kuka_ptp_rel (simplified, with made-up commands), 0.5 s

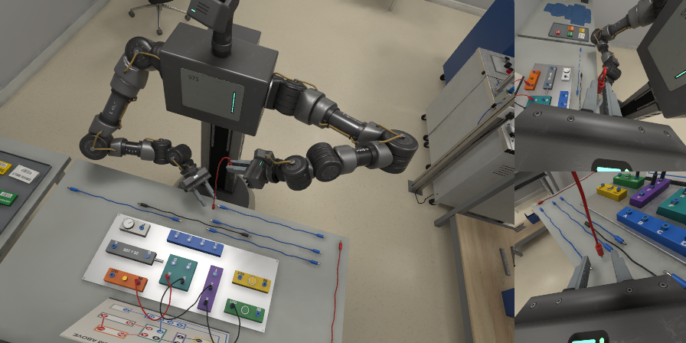R joints 41 23 -106 126 28 -53 -147, 344 70 889, 46 73 -50, 84 -54 0, 39. L joints 115 63 -102 131 -27 36 -93, 374 147 1216, -15 -85 -50, -98 18 0, 12. Torso joints 780. Base. Camera 885 224 1986, -56 0 -83, -24 96 16

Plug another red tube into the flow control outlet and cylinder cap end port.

R: PTP_REL {A1 1.35, A2 -1.77, A3 0.47, A4 -1.98, A5 -2.63, A6 -0.32, A7 3.46}
L: PTP_REL {A1 -0.02, A2 0.06, A3 -0.02, A4 -0.05, A5 -0.02, A6 0.08, A7 -0.08}
L: GRIP(0.3)
